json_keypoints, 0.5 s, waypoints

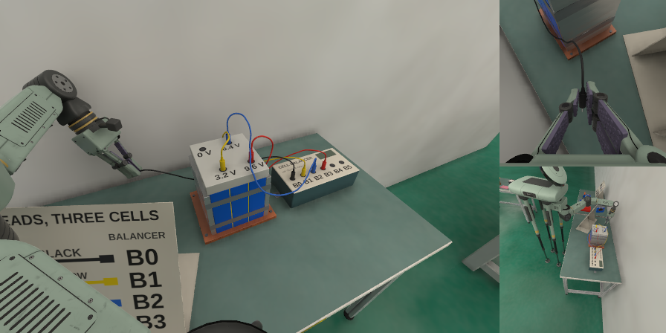R 760 182 148, -17 -41 -89, -92 39 0, 12. Base. Head -15 41. Camera 237 -22 554, 73 -19 -66, -26 -97 0
{"arm": {"points": [780.5, 231.2, 255.3, 774.5, 175.5, 147.9, 745.3, 188.0, 147.8]}, "base": [0.0, 0.0, 0.000], "head": [-0.262, 0.720]}

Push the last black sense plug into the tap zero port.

{"arm": {"points": [758.2, 196.8, 272.0, 712.6, 101.3, 214.5, 695.2, 111.2, 215.3]}}
